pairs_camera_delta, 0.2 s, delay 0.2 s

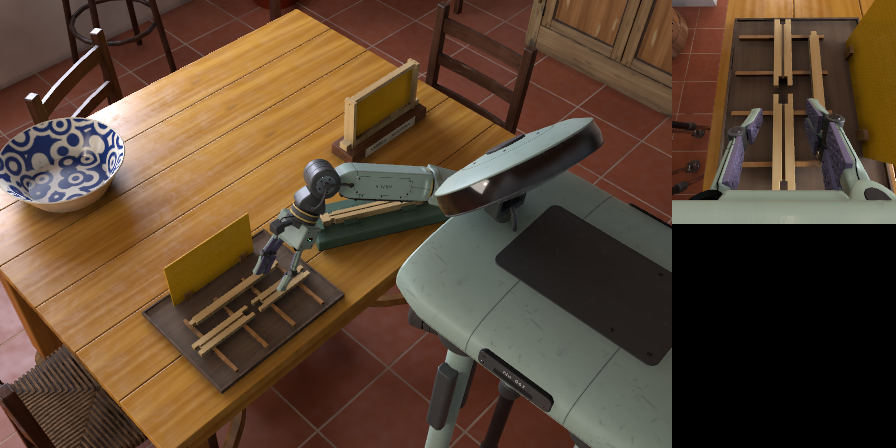R -137 113 1693, -44 85 30, -70 -53 48, 54. Camera 1406, 1 -68 -74

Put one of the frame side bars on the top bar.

position x=-4 y=+8 z=+2 rotation rx=-0.5 ry=-1.1 rz=+0.3
